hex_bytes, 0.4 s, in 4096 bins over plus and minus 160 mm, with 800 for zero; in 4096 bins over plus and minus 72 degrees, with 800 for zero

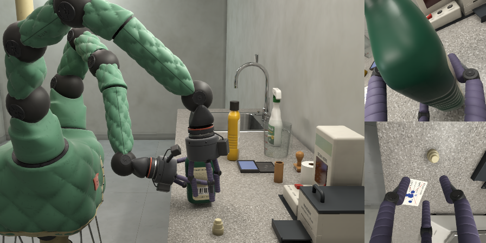R 63 380 878, 12 99 -5, 74 -5 67, 54. L 59 421 1089, 96 24 16, 15 2 -99, 75. Camera 507, 0 22 98, 100 1 0

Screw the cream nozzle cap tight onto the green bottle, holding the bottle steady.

8228C19337F97F563E78776B7578038008008006A7
